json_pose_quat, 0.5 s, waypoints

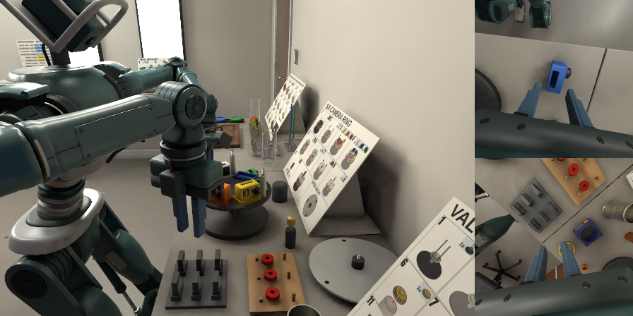R 346 -314 198, 0 0 -100, 87 -50 0, 24. L 334 237 77, 0 0 -100, 12 99 0, 42. Base. Camera 424 -774 505, 1 93 -37, 100 -2 -2
{"right": {"position": [0.346, -0.314, 0.198], "rotation": [0.001, -0.865, -0.501, 0.000], "gripper": 0.024}, "left": {"position": [0.334, 0.237, 0.077], "rotation": [0.001, -0.063, -0.998, 0.002], "gripper": 0.042}, "base": [0.000, 0.000, 0.000]}

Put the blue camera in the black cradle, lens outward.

{"right": {"position": [0.347, -0.314, 0.198]}, "left": {"position": [0.336, 0.240, 0.031], "rotation": [0.000, -0.063, -0.998, 0.001]}}
